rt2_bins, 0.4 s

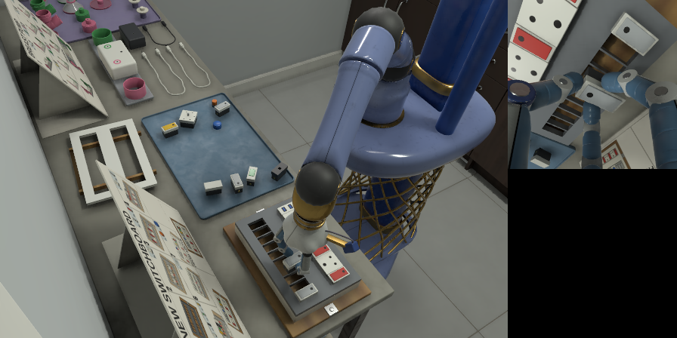R 528 307 103, -2 -4 -100, 100 7 -2, 22, tips 0 -18 145, 15 10 146, -18 10 146. Base. Camera 891 677 927, -36 -57 -74, -87 49 5

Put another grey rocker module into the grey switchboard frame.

0 131 137 118 128 128 114 242 128 128 128 128 128 128 128 128 128 128 128 128
